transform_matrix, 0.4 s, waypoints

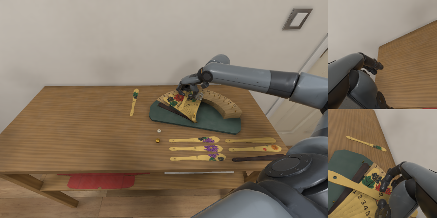R 571 -369 90, 0 0 -100, 88 48 0, 6, tips 17 30 107, 25 60 109, 6 44 69, -13 42 61. L 516 319 295, 0 0 -100, -100 0 0, 96, tips 17 13 122, 29 -106 123, 6 -107 125, -18 -107 121. Base. Head -25 46. Camera 123 -34 561, 63 -29 -72, -42 -91 0
right matrix: -0.478 0.878 0.002 0.571 0.878 0.478 -0.005 -0.369 -0.005 0.000 -1.000 0.090; gripper: 0.006; thumb: 0.017 0.030 0.107; index: 0.025 0.060 0.109; middle: 0.006 0.044 0.069; ring: -0.013 0.042 0.061
left matrix: -0.001 -1.000 -0.001 0.516 -1.000 0.001 -0.002 0.319 0.002 0.001 -1.000 0.295; gripper: 0.096; thumb: 0.017 0.013 0.122; index: 0.029 -0.106 0.123; middle: 0.006 -0.107 0.125; ring: -0.018 -0.107 0.121
base: 0.000 0.000 0.000
head: -0.438 0.802

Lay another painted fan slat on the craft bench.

right matrix: -0.659 0.752 0.014 0.657 0.752 0.659 -0.014 -0.246 -0.019 0.001 -1.000 0.087; gripper: 0.003; thumb: 0.018 0.032 0.106; index: 0.025 0.058 0.107
left matrix: -0.002 -1.000 -0.001 0.516 -1.000 0.002 -0.002 0.320 0.002 0.001 -1.000 0.295
